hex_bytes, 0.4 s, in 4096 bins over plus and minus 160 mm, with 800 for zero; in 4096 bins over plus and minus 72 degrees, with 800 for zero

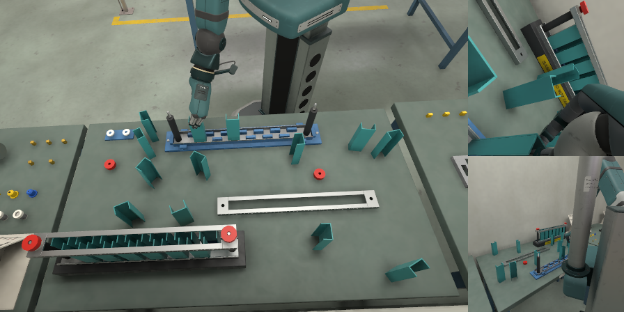R -145 645 495, -37 93 2, -3 1 -100, 0, tips 16 38 124, 16 56 126, 6 45 64. Base. Camera 773, -4 86 50, 100 4 0

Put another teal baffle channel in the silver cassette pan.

800800800800800800F6F8017EE8018048087FB8017DA854800800800
